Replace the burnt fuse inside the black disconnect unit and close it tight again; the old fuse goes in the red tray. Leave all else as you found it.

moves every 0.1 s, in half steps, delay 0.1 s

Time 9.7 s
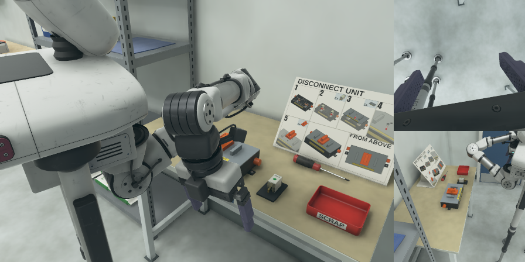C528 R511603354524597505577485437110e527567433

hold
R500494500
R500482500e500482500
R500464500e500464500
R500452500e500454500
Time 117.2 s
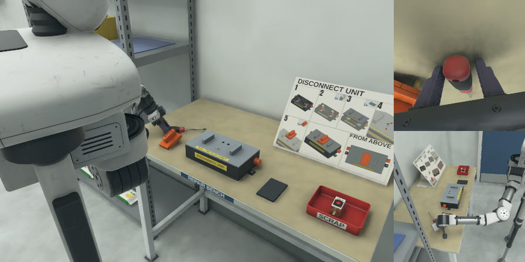C528 R464662544550587505491500600033e409624456

R501504501500500500500
R501500501
R501484501
R503462500
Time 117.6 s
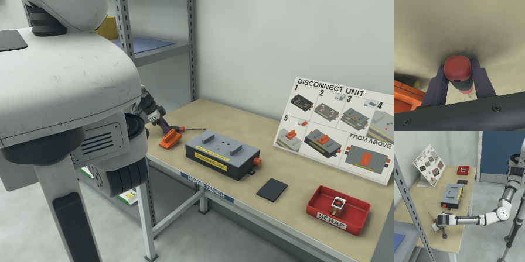C528 R464662544550587505491500600032e409624456

R504436496497498500500
R506418492493492498500
R516410482480480496500e495454513
R528408468468466495500
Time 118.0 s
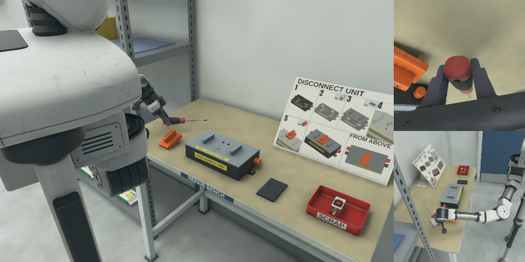C528 R466646543550586503483507598032e409617458

R540410455455452493500
R547414448447442492500
R552416444441438492500
R553416443438436492500e503478506
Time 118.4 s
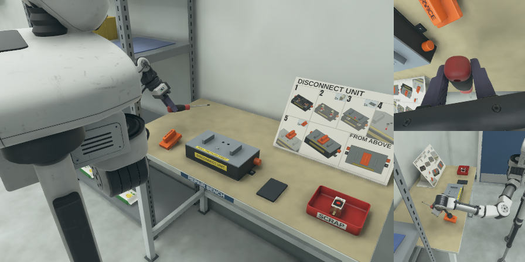C528 R474629534554584495452535580032e409612459

R553418440437434493500e498476504
R555420438435434495500e497478503
R553428437432436497500e499484501
R555434436431438499500e500484503
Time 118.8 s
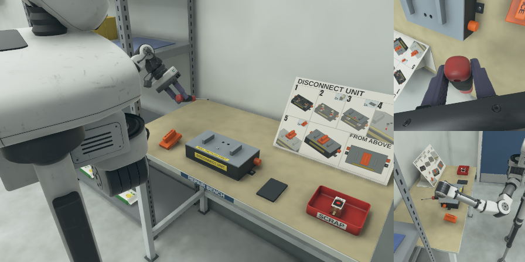C528 R485612521561578486426562526032e409607460

R555440433431438502500e494482500
R555446430429440503500e493486498
R555452430428442504500e490488495
R555456430426444506500e490486495
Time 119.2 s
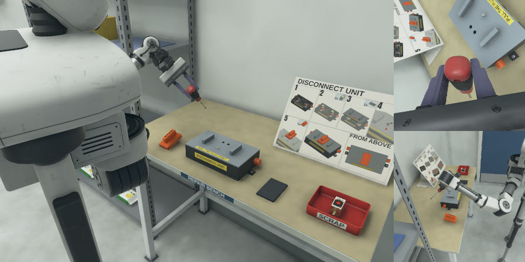C528 R498599505568569476429553453032e407603460

R554460428425446507500e489490494
R552464430425446507500e488494492
R548484439433452505500e479498486
R540506452446462504500e482510487
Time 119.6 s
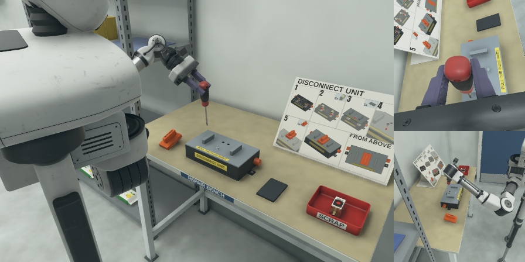C528 R508592492574561471451518415032e405601459

R524526473467476503500e486520488
R510532490487490501500e492522491
R500522500
hold
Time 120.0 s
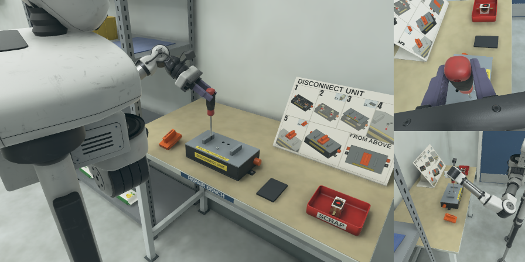C528 R513597487577556470464500407032e402604457

hold
hold
R510506490500500500508
R521512481
R525514474
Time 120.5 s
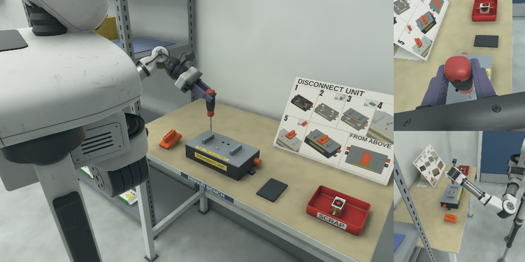C528 R514598485577556470464500407032e402605457

R524514475
R516514482500500500508
R507514493
R501512499
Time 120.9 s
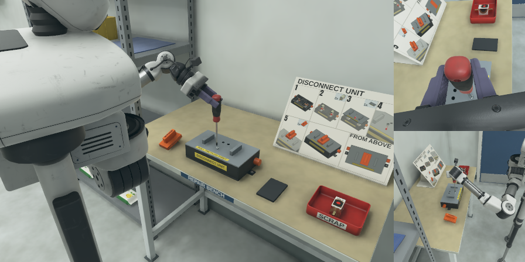C528 R518600481577556470464500407033e403607457

R500510500
R500514500
R501518501
R501518501500500503508
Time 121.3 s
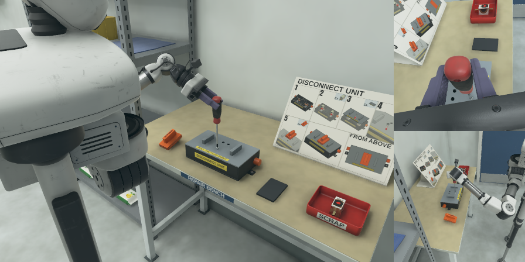C528 R518601481578555470464501407033e403608456

R501516501500500506500
R503514500501500510500
R503512500504500516500e501466507
R501514499508500523500e504450510
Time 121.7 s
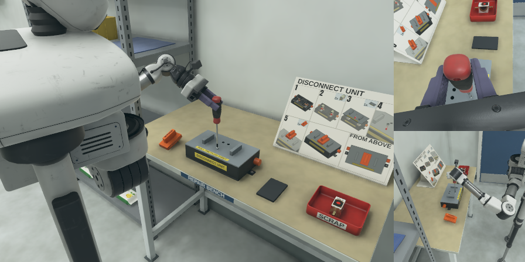C528 R518603481577557471464500407033e403608457

R500512500510500529500e509440513
R500510500513500534500e515428516
R500510500514500539500e522416515
R500508500515500543508
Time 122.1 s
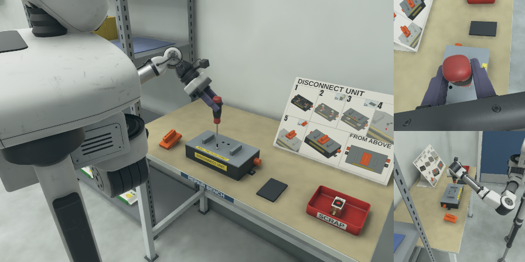C528 R518604481565572475464500407032e405595459

R497508500515500546500
R499506501518500546500
R497502500518500546500
R497500500517500542500
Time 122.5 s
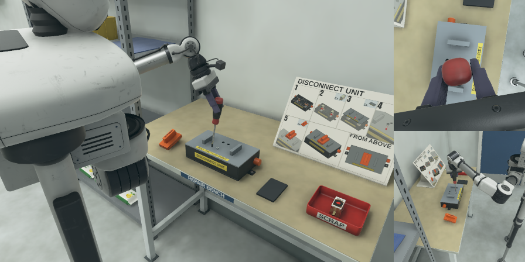C528 R517606481538591485463500407032e413577462

R497502500516500537500
R497502503513500532500e545444499
R499500501510498526500
R499500501508498520500
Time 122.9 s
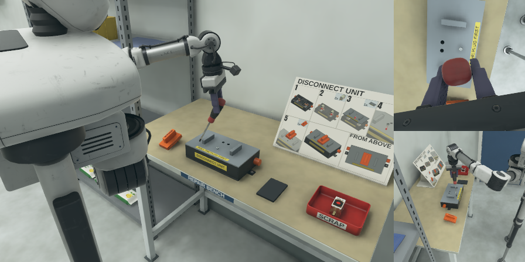C528 R516606482511599496463500407031e424563463

R497500500505500514500
hold
R500500500
hold
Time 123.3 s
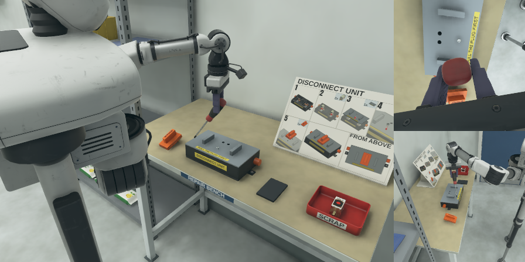C528 R516606482500600500464500407031e428558463

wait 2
R500500500501500501490
R500496500
R500480500500500500500
R499466499497500497500
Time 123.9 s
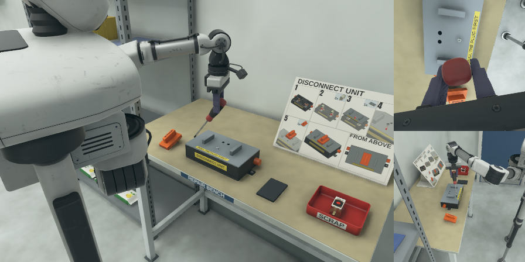C528 R516605482500600500464500407031e429558462

R497464500496500490500
R497472500492500480500
R496484501490500474500
R494494503490500471500
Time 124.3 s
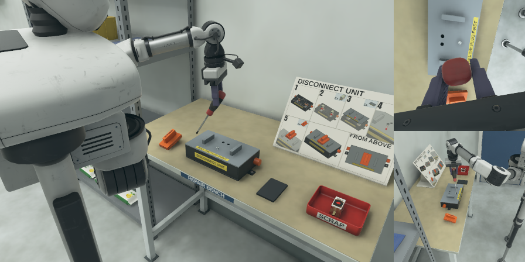C528 R515599482512599495464500407031e423561462

R496496501488502470500e452542495
R497494503488502470500
R496494504490500471500
R496496501490500471500
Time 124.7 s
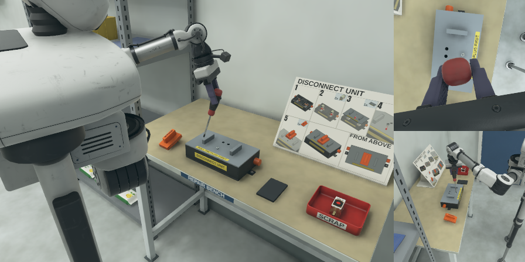C528 R515598482531594488464500407031e416568461

R496496501488500473500
R496496501490500474500
R496504501492500480500
R497510500495500488500
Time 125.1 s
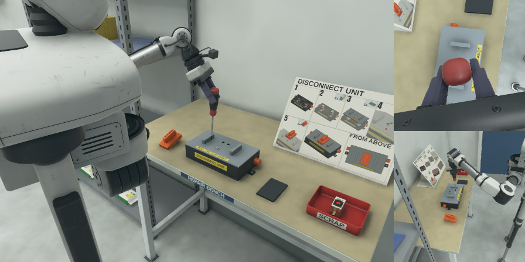C528 R514597483549585481464500407031e409579460

R499508501497500494500
hold
hold
hold
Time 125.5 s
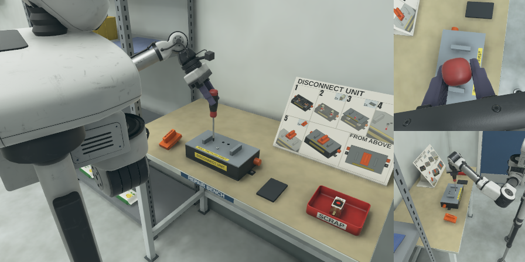C528 R514599483552583480464500407031e407583460

R511512498500500500508
R520524495
R519528496
R511522498
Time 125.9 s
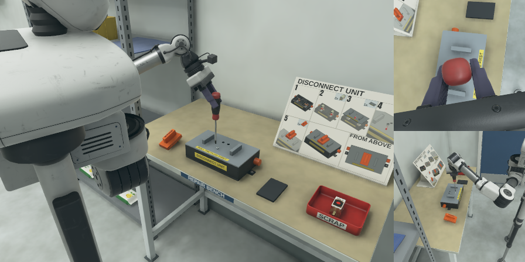C528 R517603482552583480464500407031e408585461

R504516499
R501514499e499498499
R500512500
R499512501500500500508
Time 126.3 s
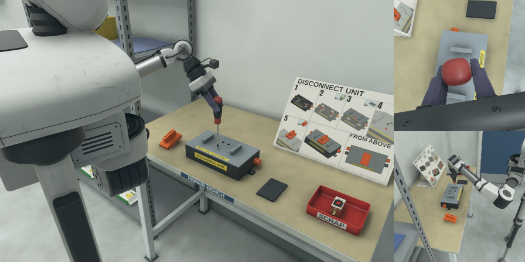C528 R517606482552583480464500407031e408586461

R499510501
R501510501501500504500
R501510501503500509500
R500510500505500514500
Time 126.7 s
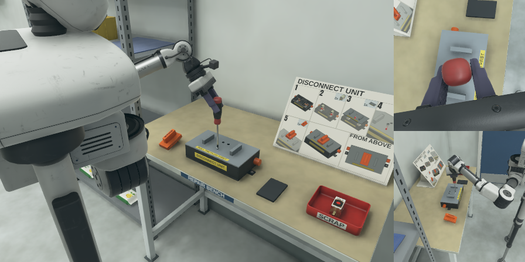C528 R517606482551584480464500407031e408585461

R500510500508498520500
R500508500510500526500
R497508500512500533500
R497506500514500539500
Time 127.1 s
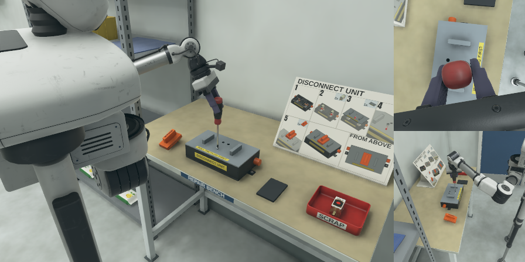C528 R517606482539591485464500407031e411579462

R497504500515500540500
R497502500514500539500
R497500500512500533500
R497500500509500527500
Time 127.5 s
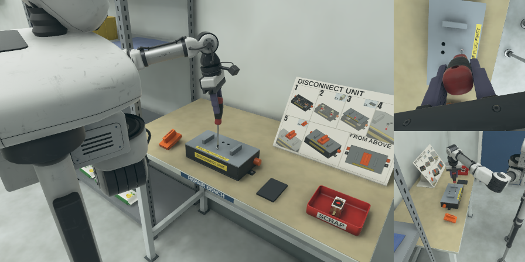C528 R516607482513599495464500407032e421566463

R497498500508500520500
R497498500505500514500
R499498499
hold
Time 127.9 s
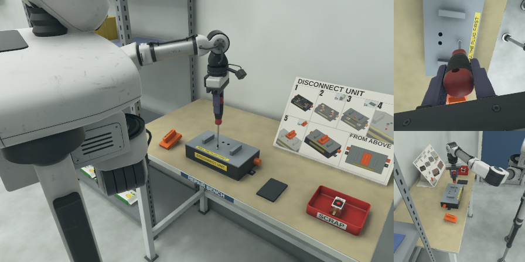C528 R516607482501600500464500407031e428560463

hold
R500506500499500501490e501494499
R501514501
R500512500500510503500
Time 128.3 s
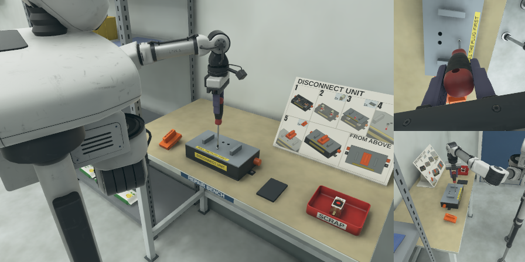C528 R516607482500600500464500407031e428559463

R500510500500526500500
R500510500500546500500
R497510500500566500500
R497510500500588500500e500530511
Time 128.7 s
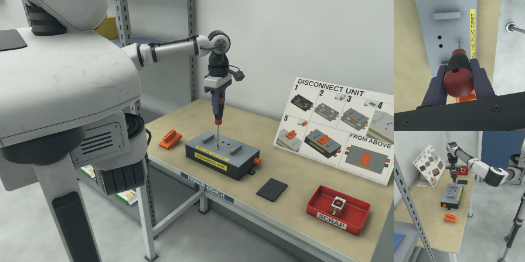C528 R516607482500600500437500422031e429562464

R497510500501606501500e500532511
R497510500501616501500e504536513
R496510501501618501500e501530510
R496510501501618501500e496508501
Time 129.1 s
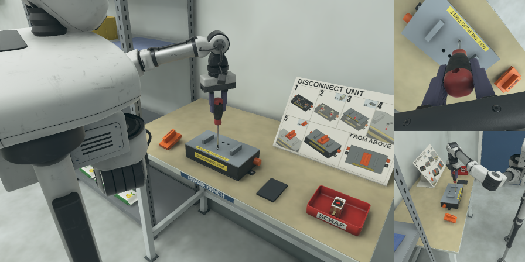C528 R515607481500600500402500481031e429567466

R497510503501618501500e499506501
R497510503501618501500e499498499
R498510504500616503500e500500500
R498510504501616501500e497502500
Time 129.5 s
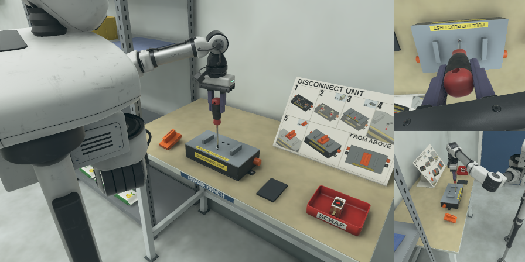C528 R515607482500600500428500569031e428568466

R498510504501618501500e500500500
R498510504501618501500e500510503
R500510506501618501500e500500500
R500510506501618501500e500500500
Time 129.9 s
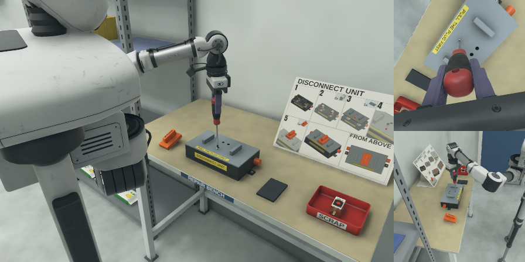C528 R514607482500600500493500600031e428568466

R501510504501618501500e503506503
R503510503501618501500e500500500
R503510503501618501500e503506503
R503510503501616501500e500500500
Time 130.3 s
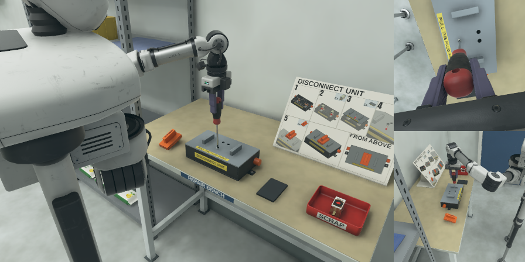C528 R515607483500600500578500563031e428568466

R503510503501616501500e503498500
R504510502501618501500e503508503
R504510502501618501500e503498500
R503510500501618501500e503506503
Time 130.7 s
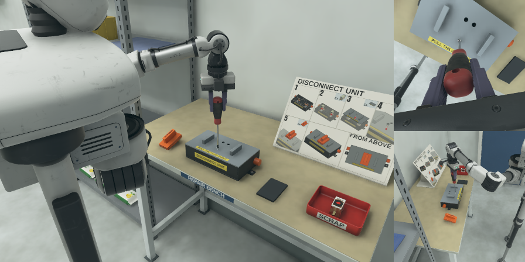C528 R516607483500600500600500493031e429568467

R503510500500618500500e501512504
R501510499500618500500e501502501
R501508499500610500500e501504501
R501496499500570500500e501504501
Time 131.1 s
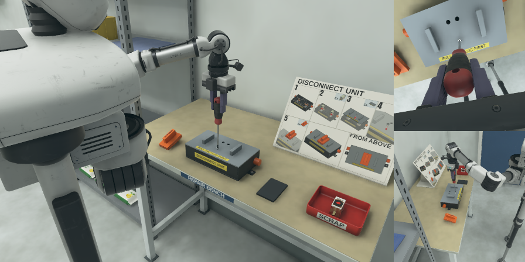C528 R516607483500600500561500421031e430568467

R500486500499520501500
R499484501499458501500
R499492501500412500500e495470488
R500498503500390500500e493468487
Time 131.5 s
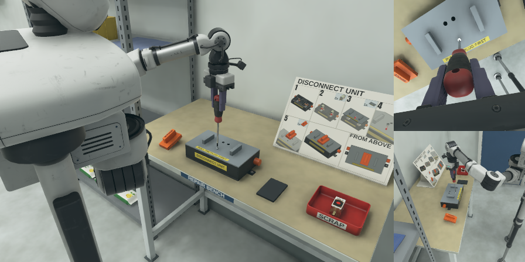C528 R516605483500600499563500422031e430567467

R497500503500386500500
R496500501500386500500
R497500500500386500500e496472487
R497500500500386500500
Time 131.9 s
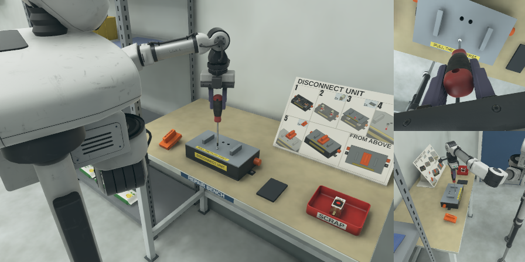C528 R515605483500600500600500494031e429562464

R497500500500384500500e496492496
R496500498499384499500e494504500
R497500497499386499500e499506501
R497498497499386501500
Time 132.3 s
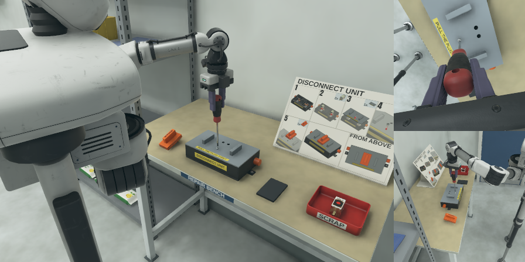C528 R515605483500600500563500577031e427559463

R500498497499384501500e500500500
R500500497500384500500
R500500497500386500500e500506503
R500500497500386500500
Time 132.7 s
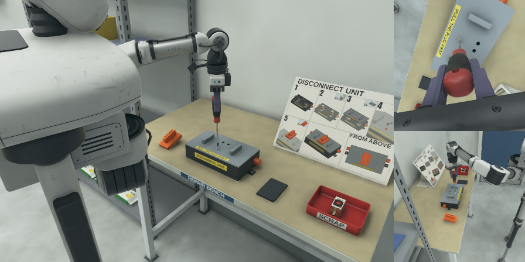C528 R514605482500600500495500600031e428558462

R500500497499392499500e500506503
R500500497499432499500
R501500499499474499500
R500500500
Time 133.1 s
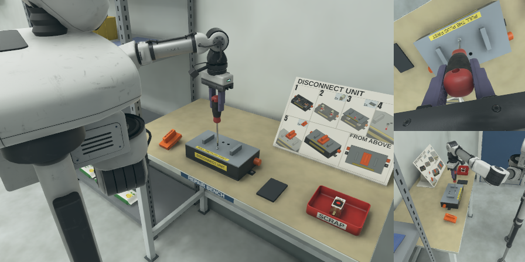C528 R515605482500600500438500578031e427559463

hold
R500502500
R500516500
R499526501500508500500
R499518501501546501500
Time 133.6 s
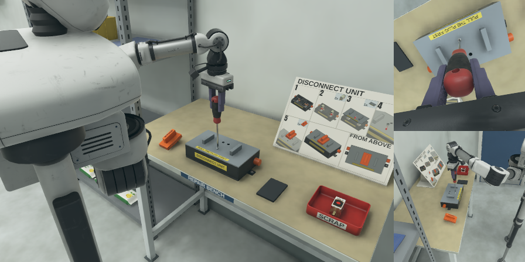C528 R515606482500600500438500578031e427560463

R498512504501588501500
R500512506500610503500e504540516
R498512507501616501500e504536513
R500512506501618501500e501520507
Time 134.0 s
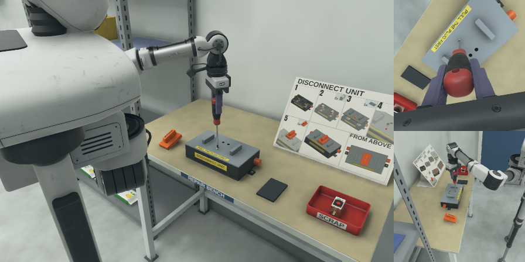C528 R515607482500600500485500599031e428566465

R501512504501616501500e501504501
R501512504501616501500e504510504
R503512503501616501500e503506503
R503512503501616501500e501502501
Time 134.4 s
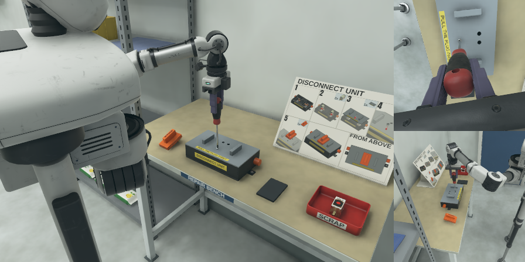C528 R515607483500600500564500577031e428569466

R503512503501616501500e504510504
R504512502501618501500e500500500
R504512502500618500500e500500500
R503512500500616500500e497502500
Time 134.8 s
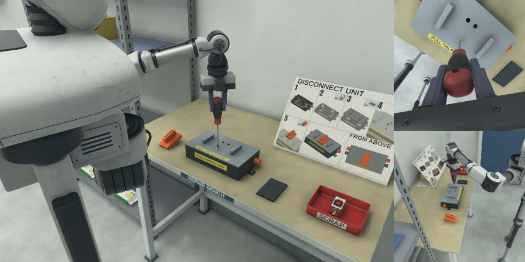C528 R516607483500600500600500492031e429568467

R503512500500616500500e500502500
R501512499500616500500e500512503
R501508499500608500500e503526509
R501498499500570500500e503514506
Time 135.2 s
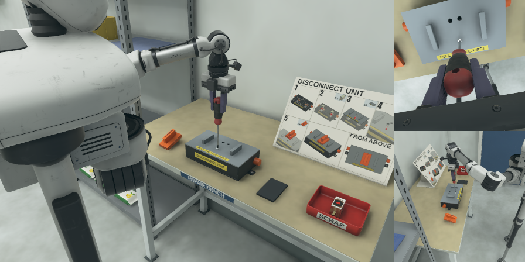C528 R516607483500600500569500428031e430568467

R500486500500520500500
R499484501500456500500
R499490501500406500500e496470490
R499500501499382501500e495462486
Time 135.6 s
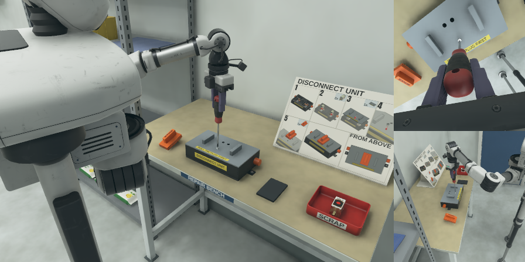C528 R516605483500600500556500417031e430569467

R497500503500378500500
R497500503500378500500
R497500500500378500500
R497500500499378499500
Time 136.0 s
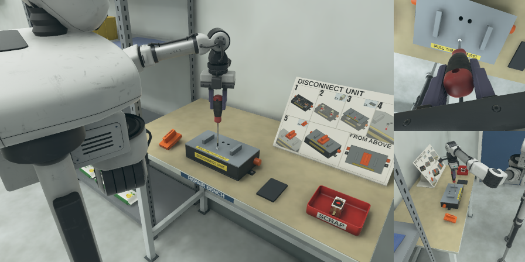C528 R515605483500600500600500501031e429561464

R496500498499378499500e493488493
R496498498500378500500
R497498497499378501500e499498499
R497500497499378501500
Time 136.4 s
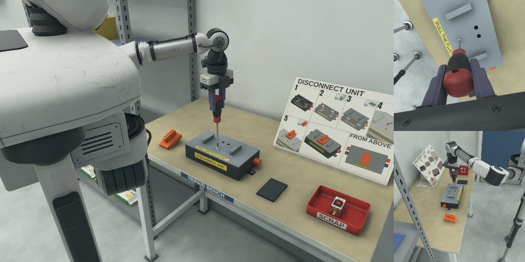C528 R515605483500600500570500571031e428559462

R499500499499376499500e499506501
R500500497500376500500
R502500496500378500500e500500500
R502498496499378501500e501506504
